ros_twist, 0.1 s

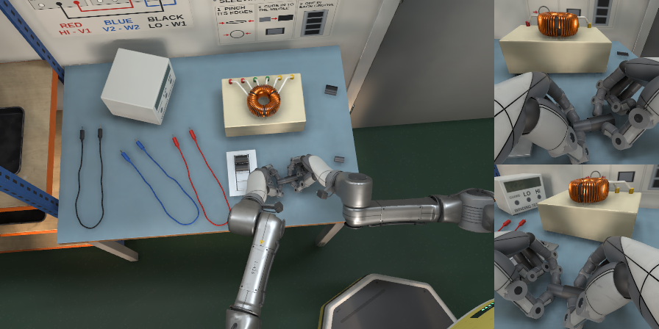R 654 53 12, 21 57 -79, 94 -35 0, 5, tips 17 35 123, 18 66 124, 7 47 78, -11 43 70. L 666 86 6, -18 -57 -80, -95 33 -1, 4, tips 17 -37 122, 19 -65 123, 7 -48 68, -11 -47 60. Base. Camera 394 354 1382, 26 -15 -95, -56 -83 -2

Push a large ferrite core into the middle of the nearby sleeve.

right_twist: {linear: {x: 0.002, y: 0.004, z: 0.007}, angular: {x: -0.12, y: -0.02, z: -0.02}}
right_gripper: {position: 0.003}
right_thumb: {thumb_x: 0.000, thumb_y: 0.000, thumb_z: 0.000}
right_index: {index_x: 0.000, index_y: 0.000, index_z: 0.000}
right_middle: {middle_x: 0.000, middle_y: 0.000, middle_z: 0.000}
right_ring: {ring_x: 0.000, ring_y: 0.000, ring_z: 0.000}
left_twist: {linear: {x: -0.004, y: -0.017, z: 0.009}, angular: {x: 0.00, y: 0.00, z: 0.00}}
left_gripper: {position: 0.000}
left_thumb: {thumb_x: 0.000, thumb_y: 0.000, thumb_z: 0.000}
left_index: {index_x: 0.000, index_y: 0.000, index_z: 0.000}
left_middle: {middle_x: 0.000, middle_y: 0.000, middle_z: 0.000}
left_ring: {ring_x: 0.000, ring_y: 0.000, ring_z: 0.000}
cmd_vel: {linear: {x: 0.000, y: 0.000}, angular: {z: 0.00}}
